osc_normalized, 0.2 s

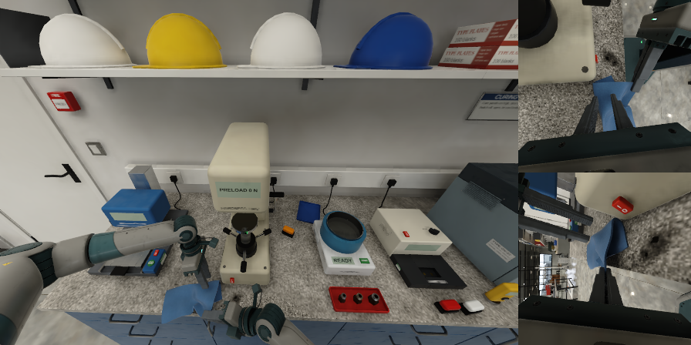R 357 194 893, 18 85 -50, -10 -49 -86, 3. L 455 218 934, -17 -15 -97, -98 -8 19, 30. Camera 143 4 1658, 83 2 -56, 3 -100 0

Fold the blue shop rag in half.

[0.000, 0.000, 0.000, 0.000, 0.000, 0.000, 0.61, -0.094, 0.180, 0.031, -0.104, -0.279, -0.193, 0.30]
